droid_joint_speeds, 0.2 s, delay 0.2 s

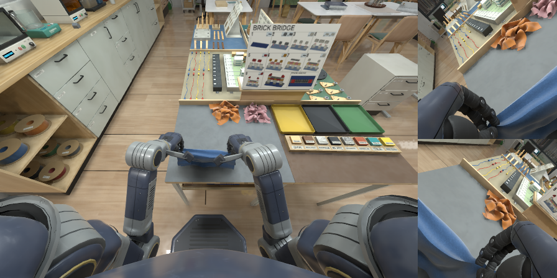R joints -38 3 15 131 -10 -92 10, 393 -97 143, 10 2 -99, 98 15 11, 0, tips 16 41 123, 25 54 125, 6 52 124, -11 43 56, -22 42 51. L joints -31 3 17 131 -5 -91 3, 405 128 139, 10 -1 -99, -98 15 -10, 0, tips 17 -44 123, 25 -55 125, 6 -50 124, -10 -43 56, -21 -42 51. Torso joints 534. Base. Head 0 54. Camera 105 0 645, 58 0 -81, 0 -100 0

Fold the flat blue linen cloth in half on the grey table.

[0.06, 0.09, 0.05, -0.16, 0.07, 0.03, -0.08, 1.00, 0.000, 0.000, 0.000, 0.000, 0.000, 0.000, 0.000, 0.000, 0.000, 0.000, 0.000, 0.000, 0.000, 0.000, 0.000, 0.04, 0.09, 0.02, -0.16, 0.03, 0.02, -0.05, 1.00, 0.000, 0.000, 0.000, 0.000, 0.000, 0.000, 0.000, 0.000, 0.000, 0.000, 0.000, 0.000, 0.000, 0.000, 0.000, 0.000, 0.000, 0.000, 0.00, 0.00, 0.00]
